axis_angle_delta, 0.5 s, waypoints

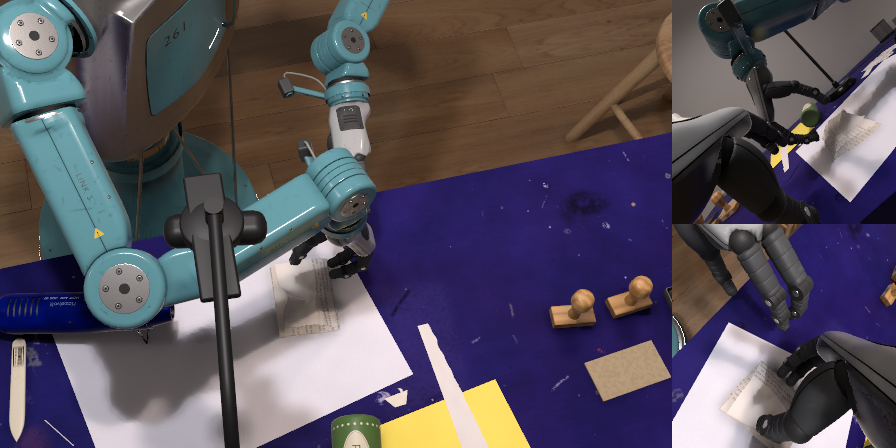R 458 -159 817, -40 -36 -84, 66 52 -54, 50, tips 15 15 124, 21 79 125, 4 79 125. L 446 -45 813, 37 -44 -82, -53 63 -57, 79, tips 15 0 124, 21 -94 126, 4 -93 125. Camera 720 -727 2065, -19 45 -88, 87 50 7

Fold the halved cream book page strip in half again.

right position: -1.6 0.2 -2.8; rotation: 0.60 -0.80 -0.03 0.8; thumb: 0.0 0.0 0.0; middle: 0.0 0.0 0.0
left position: 0.0 0.0 0.0; gripper: 7.9; thumb: 0.0 0.0 0.0; index: 0.0 0.0 0.0; middle: 0.0 0.1 0.0
